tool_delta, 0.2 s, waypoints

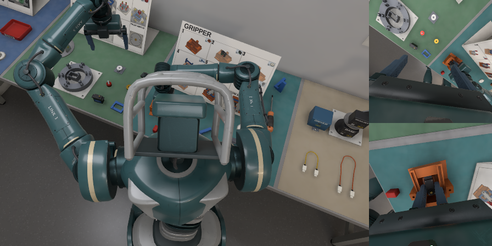R -50 998 648, -2 100 1, 28 0 96, 21. L -242 748 730, 0 100 0, 100 0 8, 110. Base. Camera 1040, 4 87 48, 100 -4 0

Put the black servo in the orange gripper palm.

R500500501500500500512 L500500500 B500500500
